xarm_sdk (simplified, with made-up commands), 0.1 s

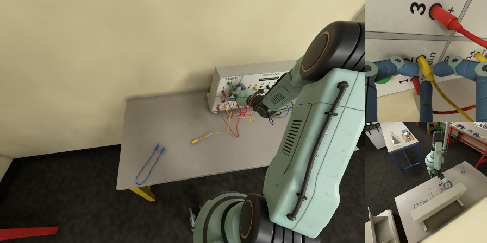R 591 -178 208, 87 17 -45, -48 24 -84, 23, tips 0 -19 133, 17 10 132, -17 10 132. Base. Head -9 54. Camera 40 199 762, 58 -9 -81, -15 -99 0
arm.set_servo_cartesian([591.2, -178.1, 207.6, -118.4, 17.0, -88.0])
arm.set_gripper_position(138)
arm.move_thumb(0.0, -19.4, 132.6)
arm.move_index(17.0, 9.8, 132.0)
arm.move_middle(-16.8, 9.8, 132.0)
base.move(0.0, 0.0, 0.0)
head.move(-8.7, 54.4)

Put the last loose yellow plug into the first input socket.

arm.set_servo_cartesian([588.1, -178.6, 207.6, -118.3, 17.0, -88.1])
arm.set_gripper_position(135)
arm.move_thumb(0.0, -19.1, 132.0)
arm.move_index(16.5, 9.3, 131.6)
arm.move_middle(-17.1, 9.5, 131.8)
base.move(0.1, 0.0, 0.0)
head.move(-8.5, 54.3)
